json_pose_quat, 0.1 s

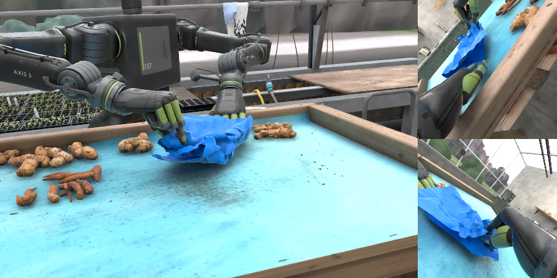R 456 -415 964, 47 13 -87, 84 26 49, 0, tips 13 40 125, 17 50 125, 6 45 63, -10 43 56, -22 42 51. L 427 -174 880, 3 -7 -100, -34 94 -8, 30, tips 55 -104 74, 26 -142 99, 4 -155 100, -17 -143 99, -39 -123 85. Camera 843 -971 1181, -48 82 -31, 87 49 -5
{"right": {"position": [0.456, -0.415, 0.964], "rotation": [0.153, 0.575, 0.779, 0.198], "gripper": 0.000, "thumb": [0.013, 0.040, 0.125], "index": [0.017, 0.050, 0.125], "middle": [0.006, 0.045, 0.063], "ring": [-0.010, 0.043, 0.056], "little": [-0.022, 0.042, 0.051]}, "left": {"position": [0.427, -0.174, 0.880], "rotation": [0.010, -0.175, 0.984, -0.039], "gripper": 0.030, "thumb": [0.055, -0.104, 0.074], "index": [0.026, -0.142, 0.099], "middle": [0.004, -0.155, 0.100], "ring": [-0.017, -0.143, 0.099], "little": [-0.039, -0.123, 0.085]}}

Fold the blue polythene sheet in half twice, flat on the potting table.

{"right": {"position": [0.470, -0.415, 0.989], "rotation": [0.132, 0.587, 0.779, 0.174], "thumb": [0.017, 0.059, 0.117], "index": [0.020, 0.032, 0.118], "middle": [0.006, 0.044, 0.063]}, "left": {"position": [0.427, -0.174, 0.879], "rotation": [0.010, -0.176, 0.984, -0.035], "gripper": 0.029, "thumb": [0.055, -0.103, 0.075], "index": [0.027, -0.141, 0.100], "middle": [0.004, -0.154, 0.102], "ring": [-0.018, -0.143, 0.099], "little": [-0.039, -0.122, 0.086]}}
